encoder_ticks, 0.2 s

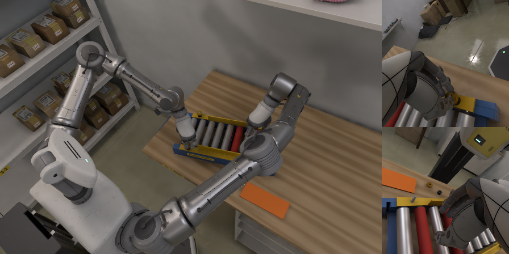R joints 94 44 -111 40 -38 111 29, 664 -265 157, -1 0 -100, -94 34 1, 36, tips 14 24 134, 25 77 135, 7 76 135, -11 43 71. L joints 108 44 -103 114 141 -37 -61, 484 -15 104, 1 0 -100, 51 86 0, 9, tips 16 -37 132, 26 -60 134, 5 -62 134, -11 -47 60. Torso joints 630. Base. Camera 59 -505 1103, 41 43 -80, 59 -80 -12
3117,2546,786,2501,1613,3310,2378,36,14,24,134,25,77,135,7,76,135,-11,43,71,3277,2549,880,3341,3650,1624,1349,9,16,-37,132,26,-60,134,5,-62,134,-11,-47,60,630,0,0,2048

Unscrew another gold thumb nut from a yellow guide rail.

3117,2544,786,2496,1613,3312,2376,36,14,24,134,26,77,135,7,76,135,-11,43,70,3380,2536,727,3427,3627,1867,1561,0,18,-58,124,23,-48,129,5,-51,128,-11,-46,60,629,0,0,2048
